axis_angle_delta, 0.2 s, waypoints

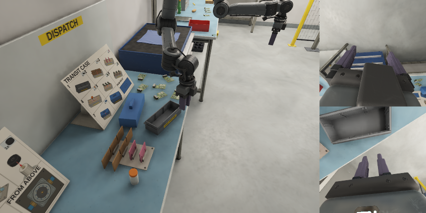R 202 -437 125, 0 0 -100, 12 99 0, 28. L 461 363 217, 0 0 -100, 0 -100 0, 94. Base. Camera 465 -1112 708, -39 66 -64, 86 51 -1

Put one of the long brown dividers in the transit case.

right position: -6.8 -2.2 -0.1; rotation: -0.33 0.94 -0.14 0.2
left position: 0.0 0.0 0.0
base: 0.0 0.0 0.0
